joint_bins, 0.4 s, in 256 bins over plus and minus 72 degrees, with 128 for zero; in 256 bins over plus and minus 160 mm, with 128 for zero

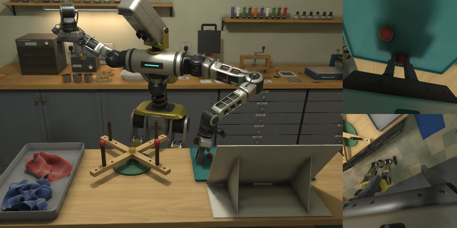R joints 15 113 27 114 -48 115 -144, 251 -353 408, 0 0 -100, 0 -100 0, 110. L joints 71 74 -95 112 -97 61 -35, 377 303 21, 6 -19 -98, 96 30 0, 23. Torso joints 465. Base. Camera 1553 485 761, -88 -23 -40, -26 97 1

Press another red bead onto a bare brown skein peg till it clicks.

128 128 128 128 128 128 128 255 129 129 129 129 129 130 128 0 128 128 128 128
